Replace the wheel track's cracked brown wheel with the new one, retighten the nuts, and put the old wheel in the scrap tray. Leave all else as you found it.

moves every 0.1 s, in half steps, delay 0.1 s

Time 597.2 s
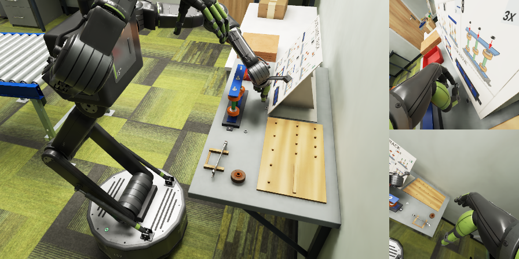C542 R500580428500600500596500473096t515488623i521606624m504606625r487607622l472604602e445570376 L567695515508600502468505405002t518466606i518442608m507456568r490458560l479460555e514618547

L487516504
L485522506
L487522504
L491518503
L496514501
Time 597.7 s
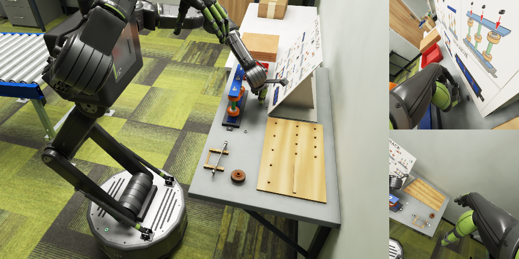C542 R500580428500600500596500473096t515488623i521606624m504606625r487607622l472604602e445570376 L565699516507600502468504405002t518466606i518442608m507456568r490458560l479460555e514621548

hold
Lt499499500i500502499
Lt499500500i500501500
Lt500501500i500499500
Lt501504501i500496500
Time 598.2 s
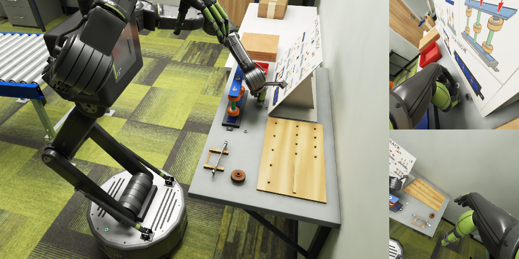C542 R500580428500600500596500473096t515488623i521606624m504606625r487607622l472604602e445570376 L564701516508600502468505405002t517466606i518443608m507456568r490458560l479460555e514622548

Lt500506502i499493500
Lt500505500i499492500m500500503r500500502l500500502
Lm500500505l500501504
Lt500502499i500497499
Lm499500503r499500502l500500502
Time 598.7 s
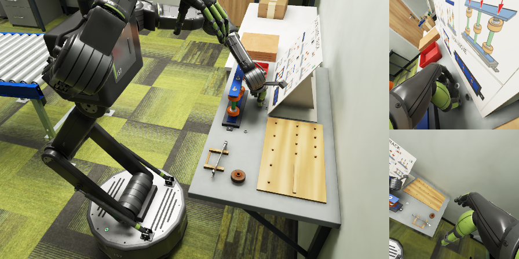C542 R500580428500600500596500473096t515488623i521606624m504606625r487607622l472604602e445570376 L564701516508600502468505405012t518472607i517434608m507456571r490458562l479461557e514622548

Ll500500501
Lm500500501r500500502
Ll501500501
Lm500500501r500500501
Lr500501501
hold
Lr500501501
Lr500501501
L500498500498500498500
L507496497497496493500
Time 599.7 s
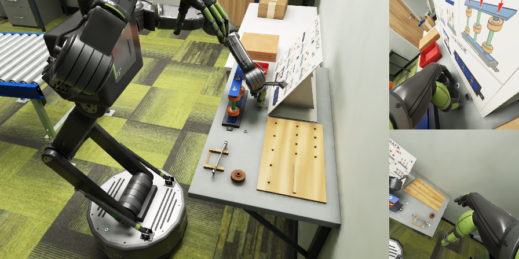C542 R500580428500600500596500473096t515488623i521606624m504606625r487607622l472604602e445570376 L564701516508600502468504405014t518473606i518433608m506456574r490460566l479461560e514622548

L513494496497494491500
L511494498497496493500
L502496498499498496500
L498498500
hold
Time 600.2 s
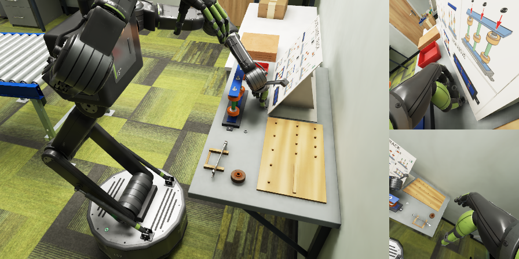C542 R500580428500600500596500473096t515488623i521606624m504606625r487607622l472604602e445570376 L567701515513599500472504404014t518473606i518433608m506456574r490460566l479461560e514622547

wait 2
Lt500499500i500501500
L498500502t500496499i500504499m500500497r500499498l500500498
Lt500499500i500501500m500501500r500499500l499500500
L498500502t500497499i500503499m500500499r500500499l500500499
L500502500t499500500i500501500m500500501r500500501l500500501
Lt500498499i501503499m500500499r500500499l501500499
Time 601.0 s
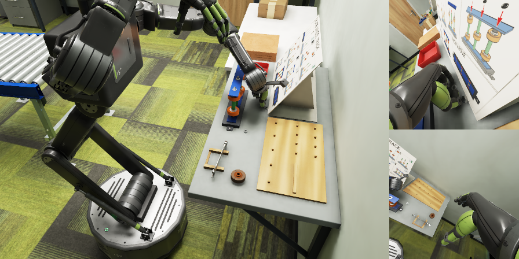C542 R500580428500600500596500473096t515488623i521606624m504606625r487607622l472604602e445570376 L567701515513599501472504404010t518471606i518435607m506457573r490459565l478461559e514622547

L498500500t500502501i500499501m500500501r500500501l500500501
Lt500501501
Li499499501l500500501
hold
Lt500502502
Lt500497501i501505500
Lt500496501
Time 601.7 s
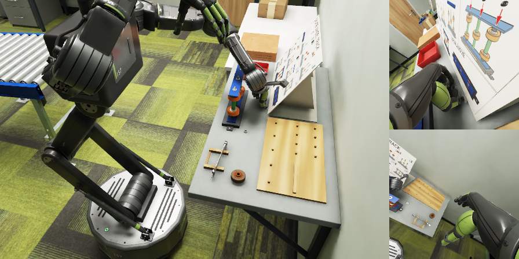C542 R500580428500600500596500473096t515488623i521606624m504606625r487607622l472604602e445570376 L567701515513599500472504404008t518470606i518436608m506457574r490460566l478461560e514623547

Li501505500
Li501505500
Lt500498500i500505500
Lt500502500i500502499
Lt500500499i500502498m500500498r500500498l501500498
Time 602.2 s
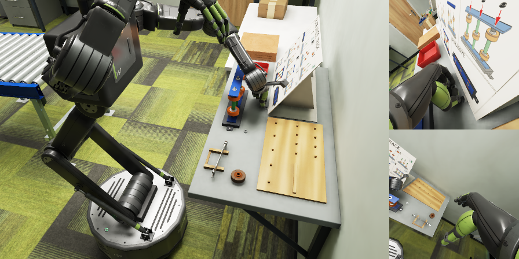C542 R500580428500600500596500473096t515488623i521606624m504606625r487607622l472604602e445570376 L567701515513599500472504404003t518467607i518441609m506457574r490460566l478461560e514623547

Lm500500497r500500497
Lt500497499i500504498m500500497l501500497
Lm500500497r500500497
Lm500500497r500500497l500500498
Li501504498l500499498
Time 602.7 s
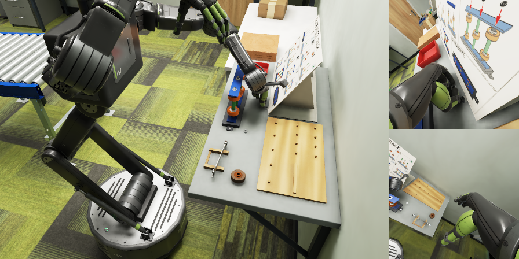C542 R500580428500600500596500473096t515488623i521606624m504606625r487607622l472604602e445570376 L567701515513599500472504404003t518467606i518441608m506457570r490460562l479461556e514623547

hold
Lm500499499r500499499l500499499
hold
L498496502
L500490502
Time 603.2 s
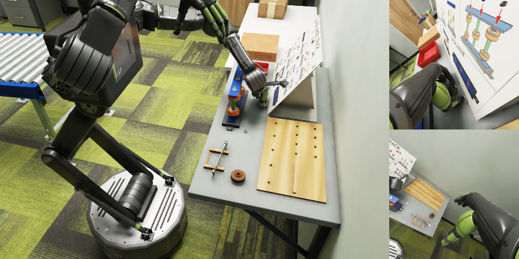C542 R500580428500600500596500473096t515488623i521606624m504606625r487607622l472604602e445570376 L567701515513599500472504404003t518467606i518441608m506456567r490459560l479460555e514623547

L500482502
L500476500
L500472500
L498468500
L498474500
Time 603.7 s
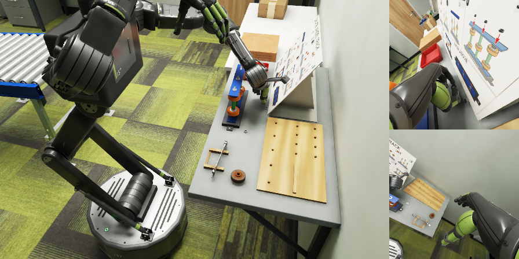C542 R500580428500600500596500473096t515488623i521606624m504606625r487607622l472604602e445570376 L567696515513599500472504404003t518467606i519441608m506456567r490459560l479460554e514621548

hold
L498496500
hold
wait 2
L498460500
L496422499
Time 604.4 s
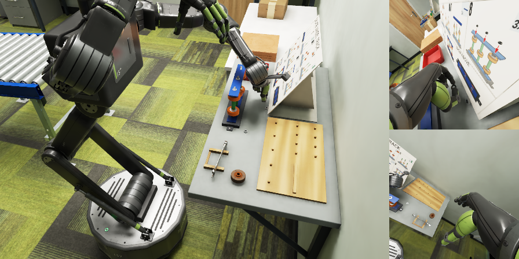C542 R500580428500600500596500473096t515488623i521606624m504606625r487607622l472604602e445570376 L567694515513599501472504404003t518467606i519441608m506456567r490459560l479460554e514619549

L496406501e502448512
L497410504e498448512
L498408502e496452512
L495408503e496458510
L491412507e494458513
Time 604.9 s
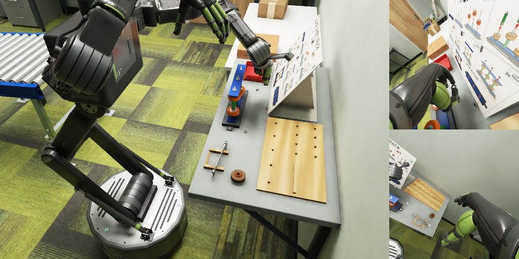C542 R500580428500600500596500473096t515488623i521606624m504606625r487607622l472604602e445570376 L567671515513599500471504404003t518467606i519441608m506456567r490459560l479460554e514607553

L480424509e492452513
L459450516e486450524
L439478524e482456534
L430496529e481470541
L430502529e481478540
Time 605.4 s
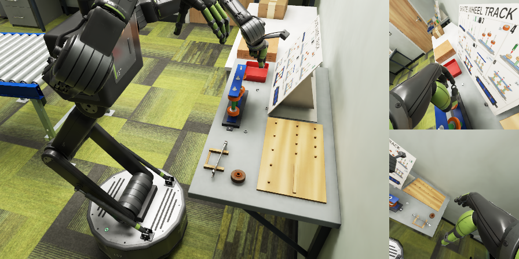C542 R500580428500600500596500473096t515488623i521606624m504606625r487607622l472604602e445570376 L559656518513599500471504404003t518467606i519441608m506456567r490459560l479460554e510594560

L433508527e483480532
L437514524e485488530
L455520515
L472524508
L487516504
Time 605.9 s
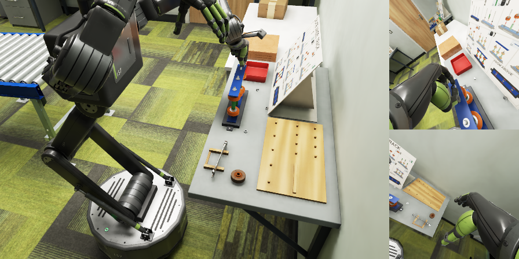C542 R500580428500600500596500473096t515488623i521606624m504606625r487607622l472604602e445570376 L543659525514599500471504404003t518467606i519441608m506456567r490459560l479460554e506590569

hold
hold
hold
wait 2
L500500500
L500502500
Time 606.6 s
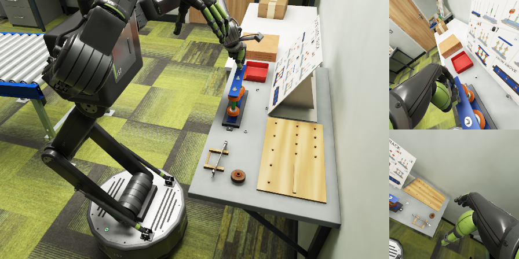C542 R500580428500600500596500473096t515488623i521606624m504606625r487607622l472604602e445570376 L541661525513599501472504404003t518467606i519441608m506456567r490459560l479460554e506591569

L498502500
L496502499
hold
L498500500
L498500500
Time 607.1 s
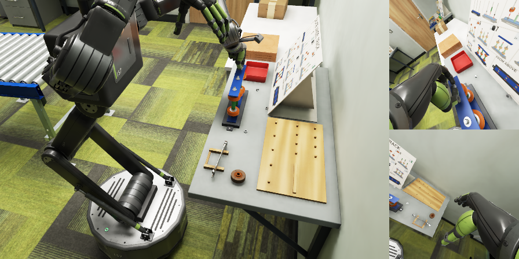C542 R500580428500600500596500473096t515488623i521606624m504606625r487607622l472604602e445570376 L541662525513599501472504404003t518467606i519441608m506456567r490459560l479460554e507592569

L498500500
L498500500
L498502500
hold
L498498500
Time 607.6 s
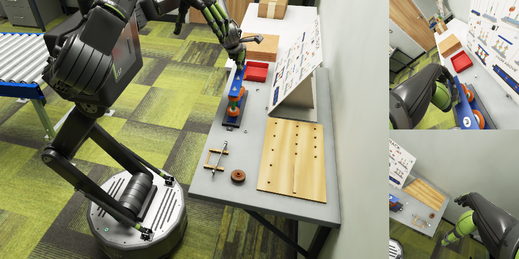C542 R500580428500600500596500473096t515488623i521606624m504606625r487607622l472604602e445570376 L541662525513599501472504404003t518467606i519441608m506456567r490459560l479460554e507592569

hold
L498496500
hold
hold
hold
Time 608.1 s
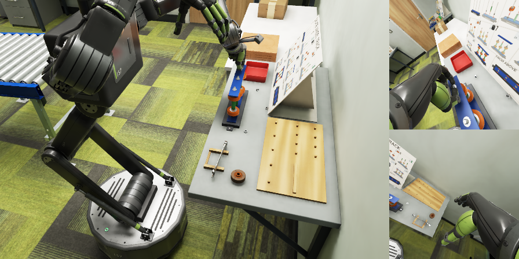C542 R500580428500600500596500473096t515488623i521606624m504606625r487607622l472604602e445570376 L541662525513599501472504404003t517467606i519442608m506456567r490459560l479460554e507592569

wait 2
L498500500
hold
L496500499
L496502501
hold
L498504500
